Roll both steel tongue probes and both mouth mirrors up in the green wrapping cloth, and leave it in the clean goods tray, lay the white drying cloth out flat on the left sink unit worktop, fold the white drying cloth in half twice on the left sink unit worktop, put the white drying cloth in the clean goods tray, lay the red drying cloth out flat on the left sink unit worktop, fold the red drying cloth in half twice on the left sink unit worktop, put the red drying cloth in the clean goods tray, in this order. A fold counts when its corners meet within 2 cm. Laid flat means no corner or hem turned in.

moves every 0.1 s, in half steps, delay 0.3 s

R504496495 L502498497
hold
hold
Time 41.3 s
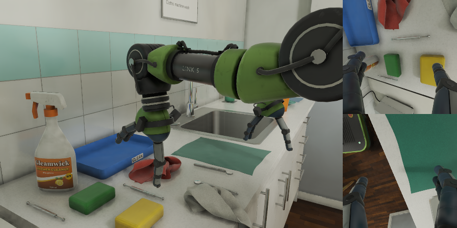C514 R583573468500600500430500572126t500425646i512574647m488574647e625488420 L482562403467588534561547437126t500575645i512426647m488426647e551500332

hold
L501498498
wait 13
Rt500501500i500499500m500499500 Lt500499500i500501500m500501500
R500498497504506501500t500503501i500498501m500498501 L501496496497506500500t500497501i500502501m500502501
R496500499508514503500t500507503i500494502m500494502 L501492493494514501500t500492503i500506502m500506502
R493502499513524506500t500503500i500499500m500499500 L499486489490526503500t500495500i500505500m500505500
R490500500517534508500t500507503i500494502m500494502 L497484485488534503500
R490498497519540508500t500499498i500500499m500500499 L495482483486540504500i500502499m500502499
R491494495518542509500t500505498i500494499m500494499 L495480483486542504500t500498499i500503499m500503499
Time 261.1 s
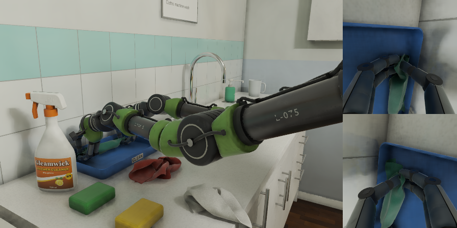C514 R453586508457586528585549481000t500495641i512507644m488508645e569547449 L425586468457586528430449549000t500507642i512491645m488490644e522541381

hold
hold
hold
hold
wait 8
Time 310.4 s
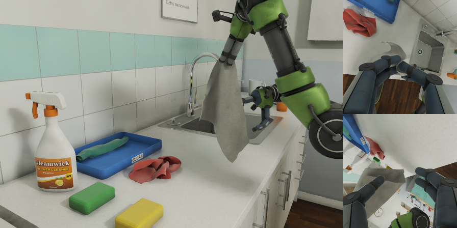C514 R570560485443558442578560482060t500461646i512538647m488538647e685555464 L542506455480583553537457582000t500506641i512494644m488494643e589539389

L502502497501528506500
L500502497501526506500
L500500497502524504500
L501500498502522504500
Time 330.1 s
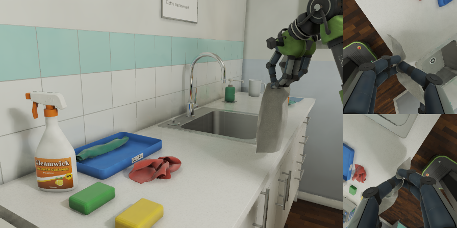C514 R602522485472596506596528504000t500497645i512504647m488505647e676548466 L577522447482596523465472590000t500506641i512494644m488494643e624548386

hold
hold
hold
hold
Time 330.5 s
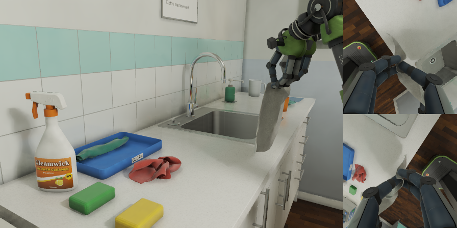C514 R602522485472596506596528504000t500497645i512504647m488505647e676548466 L577522447482596523465472590000t500506641i512494644m488494643e624548386

hold
hold
hold
hold
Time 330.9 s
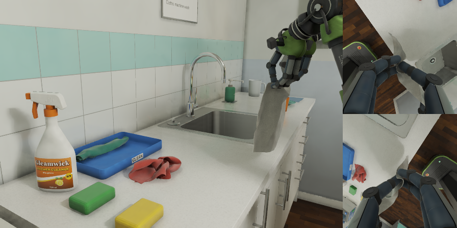C514 R602522485472596506596528504000t500497645i512504647m488505647e676548466 L577522447482596523465472590000t500506641i512494644m488494643e624548386

hold
hold
hold
hold
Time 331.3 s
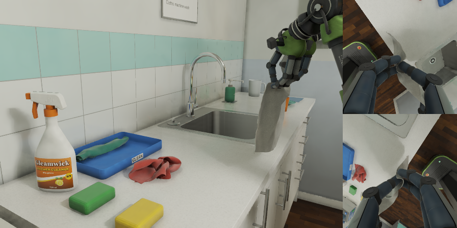C514 R602522485472596506596528504000t500497645i512504647m488505647e676548466 L577522447482596523465472590000t500506641i512494644m488494643e624548386

hold
hold
hold
R509502495 L508502493
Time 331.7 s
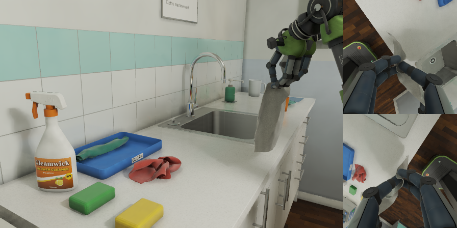C514 R602522485472596506596528504000t500497645i512504647m488505647e676548466 L577522447482596523465472590000t500506641i512494644m488494643e624548386

R517508491501502498500 L517506488497498500500
R531514484502502497500 L529514480
R541518477504504495500 L540518473494496501500
R548522474504504495500 L546522470494496501500
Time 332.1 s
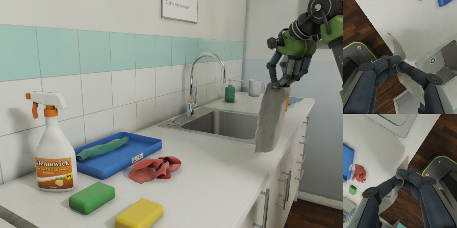C514 R603523485472596506596528504000t500497645i512504647m488505647e677548466 L578523446482596523465472590000t500506641i512494644m488494643e625548386

R550524473504504495500 L546524470494494501500
R541530477504504495500 L540530475494496501500
R535538482 L532538479496496499500
R521546489501502496500 L520546488494498498500
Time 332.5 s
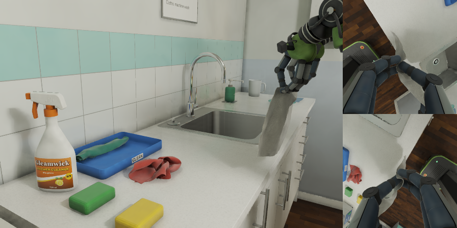C514 R610526481474596509597526502000t500497645i512504647m488505647e683551462 L584526442481596520463475589000t500506641i512494644m488494643e630551382

R511552493499502494500 L509552492
R500554500 L499554502497500498500
R489552507498500496500 L489552507497500498500
R475546516 L475546516
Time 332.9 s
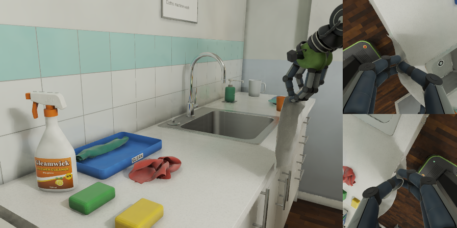C514 R614533479477597510597523501000t500497645i512504647m488505647e691553458 L588533439482597517461477589000t500506641i512494644m488494643e637553375

R460540525 L461538523
R451534530 L451534530
R447532535 L446532533
R444530535 L444532535
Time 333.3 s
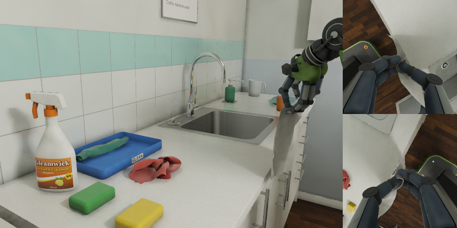C514 R611541481479597509598521501000t500497645i512504647m488505647e695554457 L585541441483597515461479590000t500506641i512494644m488494643e639554373

R443532537 L444532535
R444534535 L443534537
R444538535 L444538535
R444542535 L444542535502500501500
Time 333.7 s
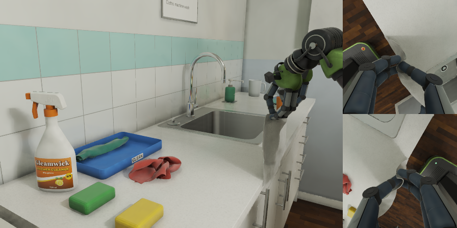C514 R601547487479597509598521501000t500497645i512504647m488505647e691553459 L575547447483597515461480590000t500506641i512494644m488494643e635553375

R443544537 L443544534
R443548537502500504500 L441546535503500502500
R443548537 L441546535
R444548535502500504500 L444548535503500502500
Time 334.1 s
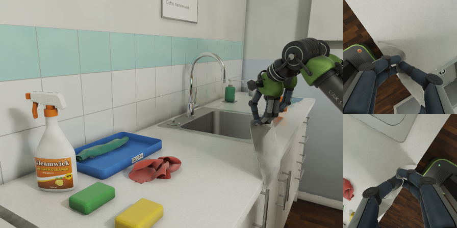C514 R592554493479597509598521501000t500497645i512504647m488505647e687552462 L566554453483597515461480590000t500506641i512494644m488494643e632552378

R444546535502500504500 L444548535503500502500
R443546537 L444546535
R443546537502500504500 L443546534505500504500
R443546537502500504500 L441546535
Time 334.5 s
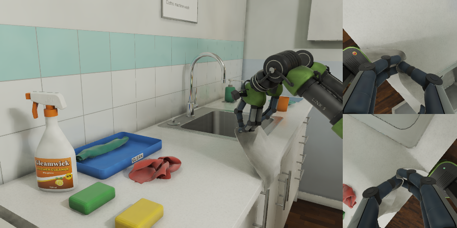C514 R582562500478597509597522501000t500497645i512504647m488505647e683551464 L556562460483597516462478590000t500506641i512494644m488494643e628551381

R444546535502500504500 L441546535503500505500
R444544535503500505500 L444544535
R447544535 L447542535502500504500
R448540533503500505500 L448540533503498502500
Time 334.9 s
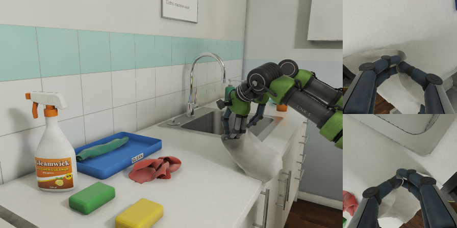C514 R573569506476597510597524501000t500497645i512504647m488505647e678549467 L547569466481597518462476589000t500506641i512494644m488494643e623548384

R451536533 L451536530505498504500
R452534531501502506500 L452534528
R454532530 L452532528503500505500
R455532528501500506500 L454532530
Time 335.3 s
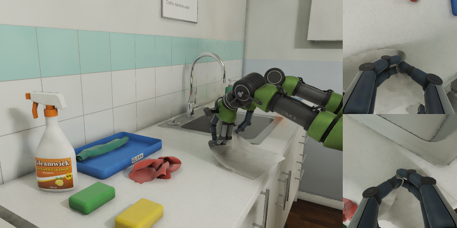C514 R564577512475596511597525502000t500497645i512504647m488505647e672546470 L538576472480596519462475589000t500506641i512494644m488494643e618545388

R454528530 L455528528502500504500
R458526528502500504500 L458524528
R459520526 L459520526503500502500
R461514523 L461514523
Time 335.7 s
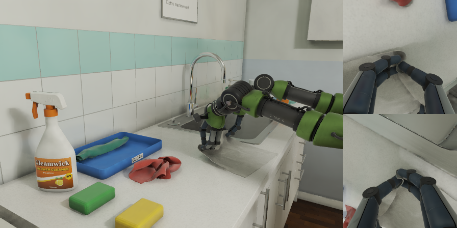C514 R556582517472595511596528502000t500497645i512504647m488505647e666542473 L530582477478595520462473589000t500506641i512494644m488494643e613542392

R464510523 L465512521
R470506519 L471508518
R478504515 L476504514
hold
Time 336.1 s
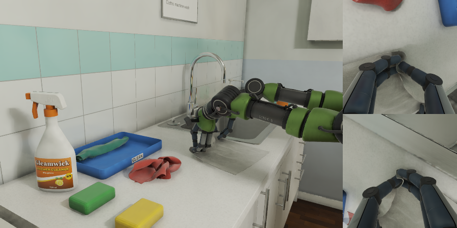C514 R549585521472595512596528501000t500497645i512504647m488505647e660537477 L523585481477595521463472588000t500506641i512494644m488494643e608537397

L495500503
R500498500 L500498500
hold
hold
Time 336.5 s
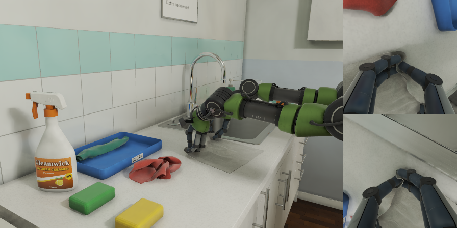C514 R546586523472595512596528502000t500497645i512504647m488505647e657535478 L520586483477595521463471588000t500506641i512494644m488494643e605534399

hold
hold
hold
R500498497
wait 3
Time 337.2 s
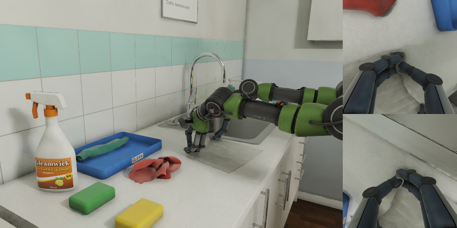C514 R546586524471595512596529502000t500497645i512504647m488505647e657534478 L520586483477595521463471588000t500506641i512494644m488494643e605534399

R498498499t500523486i500480489m500481490 L500498503498500499500t500488494i500511495m500509496
R494496498501500498500t500517490i500485492m500486493 L499498507t500491496i500509496m500507497
R488496499500500497500t500499498i500501498m500501498 L497496513497500498500t500496499i500504498m500503499
R484496498498500496500t500496500i500503499m500502499 L494496518495500496500t500505502i500496501m500495501
R480496499498500496500t500485501i500512500m500511500 L486496517t500517504i500485502m500485503
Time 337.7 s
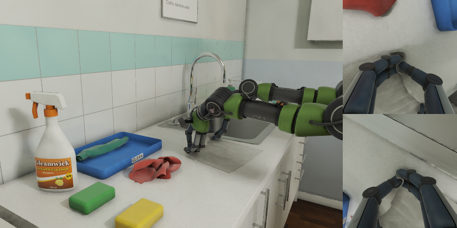C514 R545586523471595512596529502000t500497645i512504647m488505647e656534479 L520586484477595521463472588000t500506641i512494644m488494643e604534399

R478496503498500496500t500490502i500507501m500506501 L479496517497500498500t500513504i500490502m500490503
R477496510t500485500i500513500m500513500 L473498512t500516503i500486502m500486502
R475496516t500496500i500504500m500504500 L467496507t500505501i500495501m500495501
R475496521t500491500i500510500m500510500 L462496506t500506500i500493500m500493500
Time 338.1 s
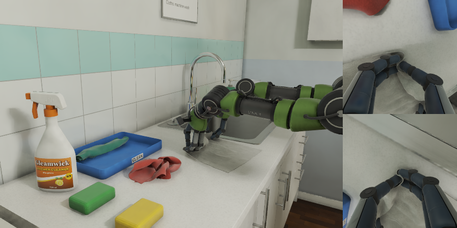C514 R542586523473596511596527501004t500489645i512510646m488510646e652530480 L518586486479596519462474589010t500514644i512487645m488487645e601529403

R473496525t500497500i500504500m500504500 L461494505i500496500
R473494525t500492500i500509500m500509500 L462494506t500504500i500496500m500495500
R475488521t500497500i500504500m500503500 L465488506t500504500i500496500
R483474515t500495500i500506500m500506500 L473474505m500497500
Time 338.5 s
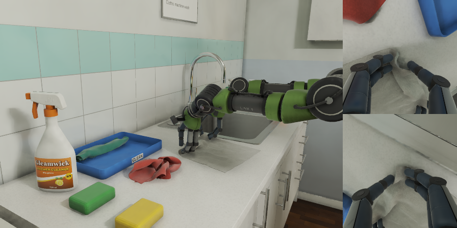C514 R538586526475596511597526501023t500479646i512519647m488519647e646523483 L512586488480596518462475589029t500524645i512478647m488478647e595522407

R491458508t500497500 L483456502t500503500i500497500
R499444502t500496500i500503500m500504500 L498444496m500498500
R507438495i500502500 L507436491t500501500
R520434488 L523434477
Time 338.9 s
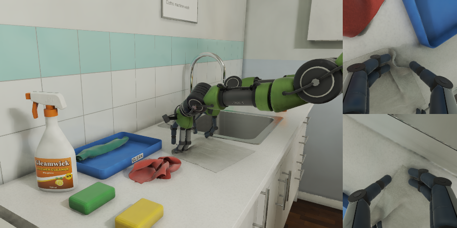C514 R533584530474596511597526501034t500474646i512525647m488525647e641516486 L506584490480596518462475589038t500528645i512473647m488473647e589514410

R532432482 L533432468
R537440479 L536442464
R533452480 L530452468
R521470486 L520470478
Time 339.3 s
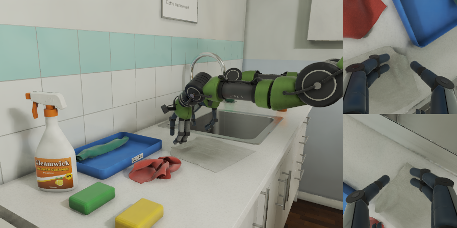C514 R534574530474596511597526501040t500471646i512528647m488528647e645521484 L507574488479596519462475589040t500529645i512472647m488472647e593521406

R511484493 L511484489
hold
hold
hold
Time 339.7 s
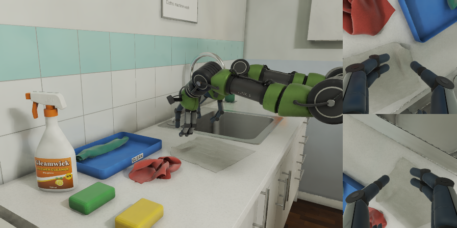C514 R539567527474596511597526501040t500471646i512528647m488528647e648526483 L511567483479596519462475589040t500529645i512472647m488472647e597526403

hold
hold
hold
hold
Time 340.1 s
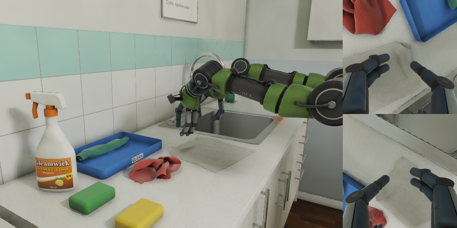C514 R539567527474596511597526501040t500471646i512528647m488528647e648526482 L511567483480596518462475589040t500529645i512472647m488472647e597526403

hold
R516502487500500497500t500503500i500498500m500498500 L511502489500500497500t500498500i500502500m500502500
R530506472499500494500t500507498i500495499m500495499 L521508476498498496500t500494499i500505499m500505499
R550514453497502490500t500505500i500495500m500495500 L536516457495498493500t500495500i500505500m500505500
R564518438496504489500t500507498i500494499m500495499 L549522442492496491500t500495500i500505500m500505500
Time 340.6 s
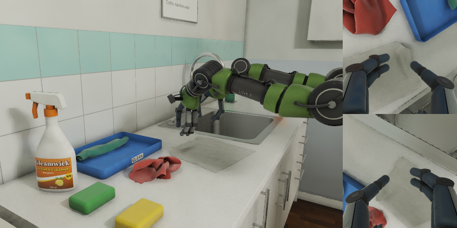C514 R539567526475596511597525501040t500471646i512528647m488528647e648526482 L512567483480596518462475589040t500529645i512472647m488472647e597527402

R574524429494504488500t500501501i500498501m500498501 L556526432490496490500t500496500i500504500m500504500
R578526427496504486500t500503500i500496500m500496500 L560528430489496489500t500496500i500505500m500505500
R578526424496504486500t500502501i500496500 L560528430489496489500t500496500i500505500m500505500
R580526425496504486500t500507501i500495500m500492500 L559528432490496487500t500492500i500508500m500508500
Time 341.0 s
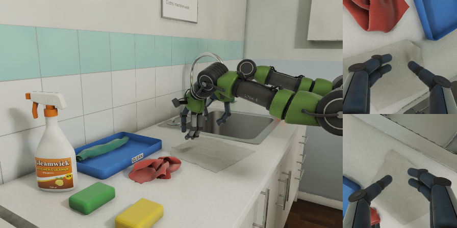C514 R548570518480598509598520499027t500478644i512522646m488523646e655534477 L518570475484598515459480589028t500523645i512478646m488478647e602533398

R580526425494504485500t500504500i500495500m500495500 L558528433490498487500t500496500i500505500m500505500
R578526427494502485500t500505500i500496500m500496500 L555528437490498490500t500496500i500505500m500505500
R571528433494502488500t500505500i500495500m500495500 L548530446492498491500t500496500i500505500m500505500
R562530442496502489500i500495500m500495500 L540532455493498492500t500496500m500505500
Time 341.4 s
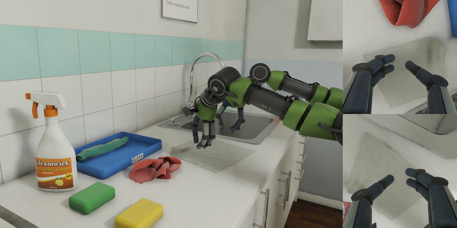C514 R561575505487599507599513497018t500482646i512518646m488517647e664542470 L528575464490599509457488589015t500516645i512484646m488485647e608540391

R548532456t500505500i500495500 L529532470i500501500m500501500
R534534470t500503499i500498499m500498499 L522532482t500495498i500504498m500505498
R525536481t500508497i500494498m500494498 L517532488t500498500i500501500m500501500
R519536489t500502499i500499499m500498499 L515532491t500497499i500503499m500504499
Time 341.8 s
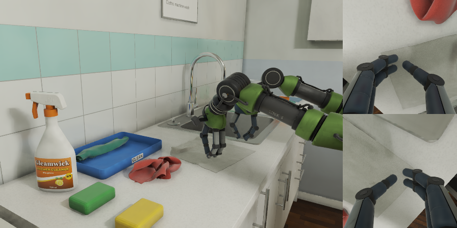C514 R571579495493600505600507495008t500487646i512512647m488512647e672547465 L534580456494600505455493589007t500513645i512489646m488489647e614544387

R516532492t500505498i500496499m500496499 L513528493t500494497i500505498m500505498
R512524494t500507497i500494498m500495498 L509520495t500502501i500499501m500499501
R509514495t500506497i500495498 Lt500499500i500501500m500501500
Rt500495503i500504502m500503502 L505504497t500498500i500502500m500502500
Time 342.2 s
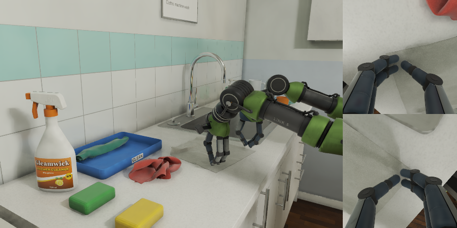C514 R574585493494600504600506495000t500492644i512509645m488509645e676548463 L537586454495600504455494589000t500509644i512491645m488492646e616546385

Ri500504502m500504502 Lt500502501i500499501m500498501
L503500500i500498501
Rt500497501i500501501
hold
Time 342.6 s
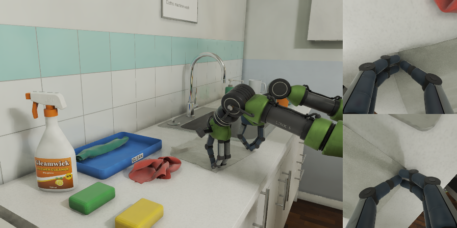C514 R575587492494600504600506495000t500492645i512509646m488508646e677549463 L537587453495600504455494589000t500508644i512493645m488493646e617546384

R501500498 L501500498m500499500
R500504500 L501506498
L501512498
L503512500
R503502500 L502510501
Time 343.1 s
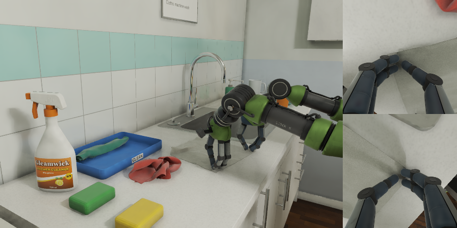C514 R575587492494600504600506495004t500489646i512510647m488510646e677549463 L537588454495600504455494589004t500511645i512490647m488490647e617546384

hold
hold
Lm500498501
hold
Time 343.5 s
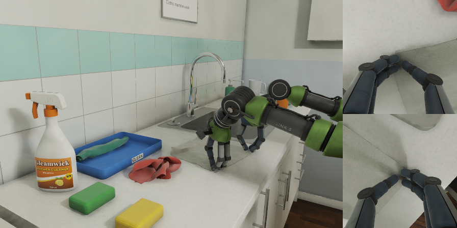C514 R575588492494600504600506495004t500489646i512510647m488510646e677549463 L537589454494600505455493589003t500511645i512491646m488491646e617546384

Lm500497502
L504508498i500498501
R504500498 L509508495m500496502
R508502499 L519508492
R514502498 L529508490
R521502499 L534508489i500497502m500494503
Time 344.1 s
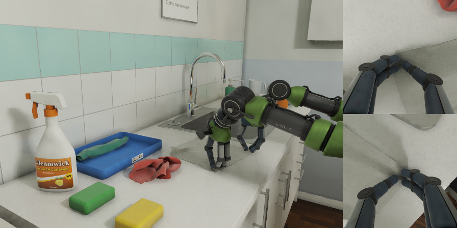C514 R575588492494600504600506495004t500489646i512510647m488510646e677549463 L537589454494600505455493589003t500511645i512491646m488492646e617546384

R524504499m500501501 L537510489i500496502
R527504498 L540510488m500493503
R528504500i500501500 L543510488
R531504499m500503502 L544512486i500495503m500492504
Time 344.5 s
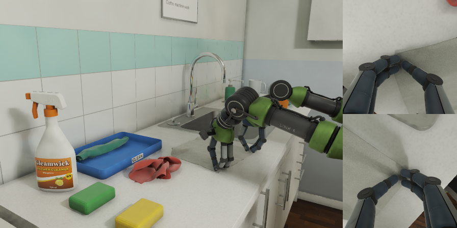C514 R577589492494600504600506495003t500489646i512509646m488509646e680550462 L541589453494600505455493589002t500511645i512492646m488493645e620548382

R531504499i500502501 L546512488m500491504
R532506498m500504502 L548512487i500494503
R532506498i500503501m500505503 L550512486m500490504
R532506498m500506503 L550514486i500493502
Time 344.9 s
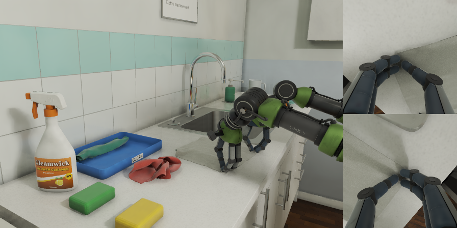C514 R582589492494600504600506495002t500489646i512509646m488507645e683551461 L546589451494600505455493589002t500511645i512492646m488493645e625550379

R532506498m500507503 L550514486i500492502m500489504
R532506498i500503501m500508503 L548512487i500492503
R532506498 L546512488i500492503m500488505
R530506498i500503502m500509504 L546512488m500488505
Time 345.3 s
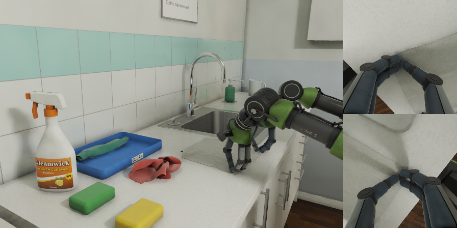C514 R586589492494600504600507495002t500489646i512509646m488507646e688552460 L553589449494600505455493589002t500511645i512492646m488492646e630552376

R528506497m500509504 L543514488m500488505
R527506498i500503502m500510504 L540514488i500493503
R524506499 L536512490
R521508499m500510503 L530512491m500488504
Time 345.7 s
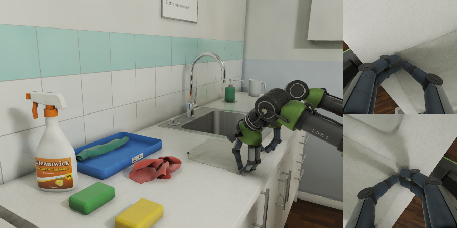C514 R591589491494600504600507495002t500489646i512509646m488507646e691553459 L560589447494600505455493589003t500511645i512490647m488491646e635553373

Ri500503501m500510503 L523512493m500488504
hold
Lm500488504
R504508498 L505514497i500495502
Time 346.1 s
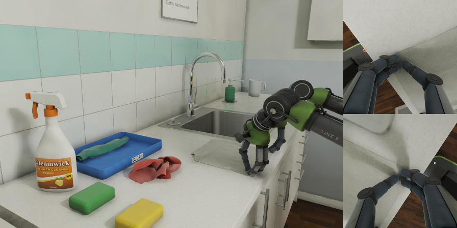C514 R594588491494600504600507495003t500489646i512510647m488509646e694554458 L565589446494600505455493589004t500511645i512489647m488490647e638554371

Rm500510503
Lm500489504
L504510498
L501502498i500495501
L495490503t500501500i500494501m500488503
Rm500508504 L486478512498500499500m500488503
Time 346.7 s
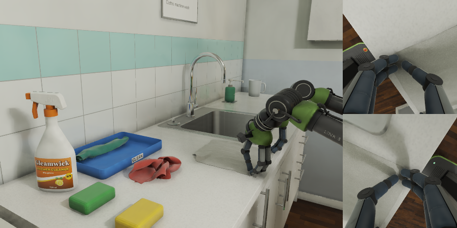C514 R595588491494600504600507495004t500489646i512510647m488511646e694554458 L565588446494600505455493589005t500511645i512489647m488489647e638554371

L472472529498498499500t500504501i500496500m500487502
L460470547497498498500t500504500i500501498m500496499
Ri500503500 L449478564495498496500t500506500i500499498m500502497
L442484577494498495500m500506497
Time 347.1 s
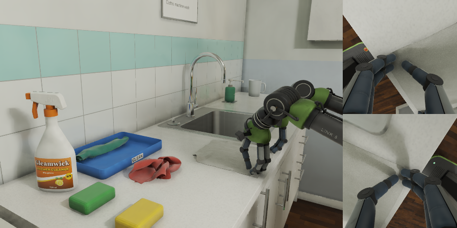C514 R595588491494600504600506495005t500489646i512510647m488511647e694554458 L563586448495600504455494589015t500512645i512483648m488478650e635554373

Ri500502500 L436488584494498495500t500506500i500496500m500502498
Rm500507503 L435488586494498495500
L433488588495496496500t500506500i500494500m500496499
Ri500499500 L433488588497496495500m500496500
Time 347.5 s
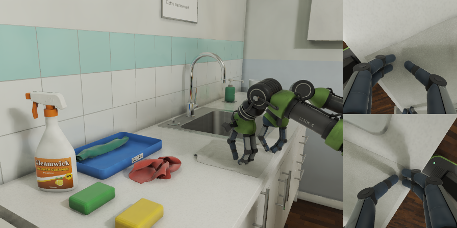C514 R595588491494600504600506495006t500489646i512512647m488511647e694554458 L554583459498600501454498589020t500518645i512482646m488481647e624548385

L436492584497498495500t500506500i500494500m500494500
L439496577497498495500m500496500
Ri500499500 L450502563497498498500
Ri500499500 L460510547
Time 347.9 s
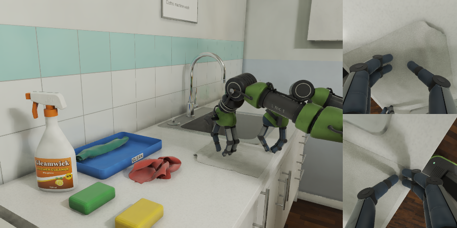C514 R595588491494600504600506495005t500489646i512512647m488510647e694554458 L544582474501600497452503588030t500524645i512477646m488477647e611538399

L471518533
Ri500499500m500507503 L477522523
L481526518
L482528516
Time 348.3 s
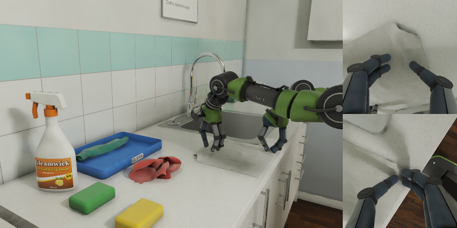C514 R595588491494600504600506495005t500489646i512511647m488510647e695554458 L536583483503600495452505587036t500527645i512474647m488474646e603528408

Rm500507503 L483526515
L487522510
L492514507
hold
